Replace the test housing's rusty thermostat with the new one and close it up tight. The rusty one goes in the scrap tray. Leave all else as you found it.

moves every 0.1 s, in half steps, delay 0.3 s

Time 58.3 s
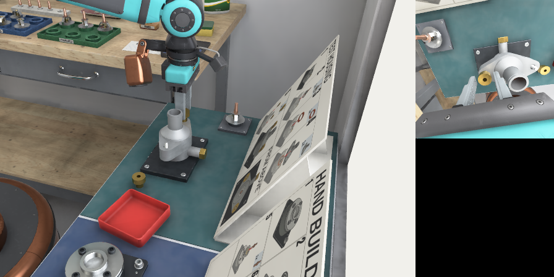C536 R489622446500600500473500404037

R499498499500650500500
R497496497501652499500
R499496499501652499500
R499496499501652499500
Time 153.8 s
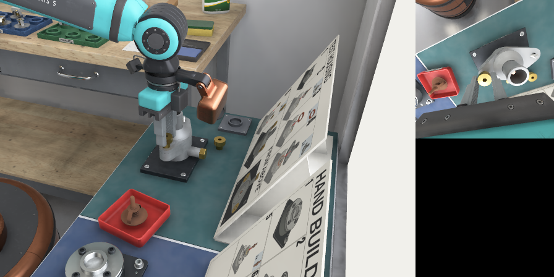C536 R481622420500600500563500578027

R494496500500652500500
R497496500500652500500
R497496500500652500500
R497496500500652500500
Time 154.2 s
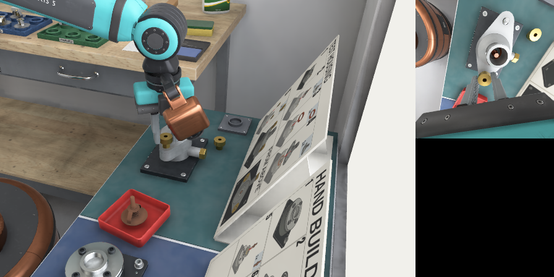C536 R481622420500600500600500507027

R497496500500652500500
R496496502500652500500
R496496502500644500500
R497496500500606500500
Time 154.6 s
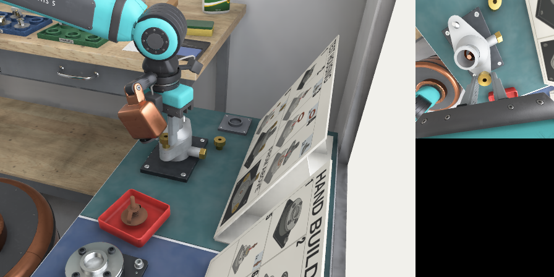C536 R481622420500600500573500432027

R497496500500562500500
hold
hold
hold
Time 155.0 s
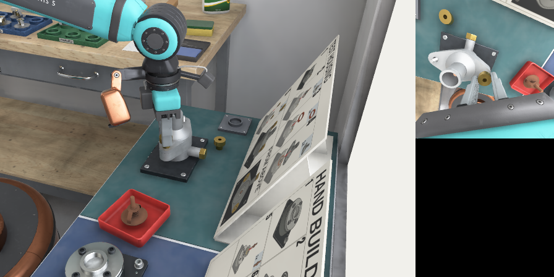C536 R481622420500600500518500402027

hold
R497496500500454500515
R497496500500410500509
R497496500500370500500
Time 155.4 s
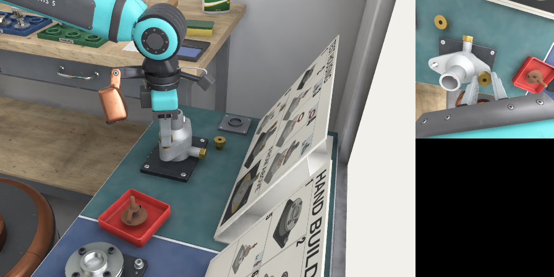C536 R481622420500600500514500401027

R497498500500356500500
R499498499500352500500
R499496499500350500500
R499496499500350500500
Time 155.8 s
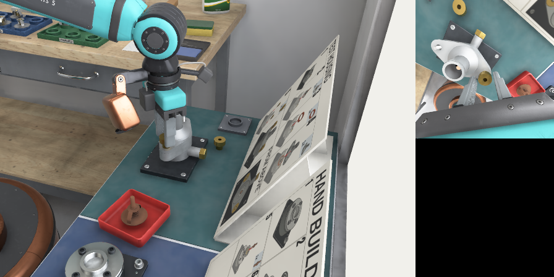C536 R481622420500600500564500423036

R499496499501348499500
R497498500501348499500
R497498500501350499500
R497498500500350497500
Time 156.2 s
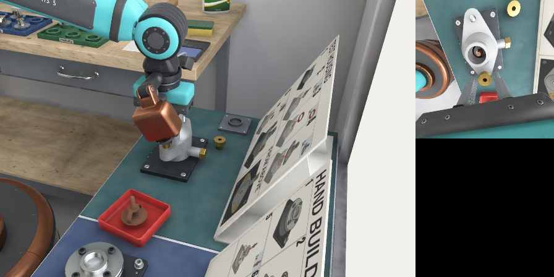C536 R481622420500600500600500494036

R497496500500350497500
R497496500500350497500
R497496500500350500500
R499498499500350500500
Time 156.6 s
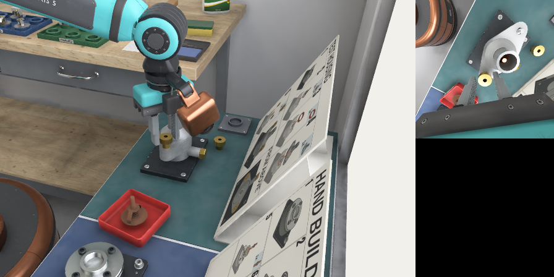C536 R481622420500600500573500569036

R499498499500350500500
R499498499500350500500
R497496500500348500500
R497496500500348500500
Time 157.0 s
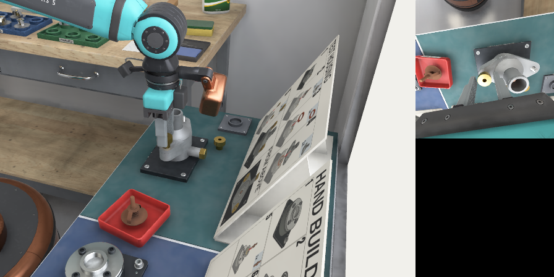C536 R481622420500600500500500600036

R497498500500348500500
R499498499500350500500
R499498499500350500500
R499498499501350501500
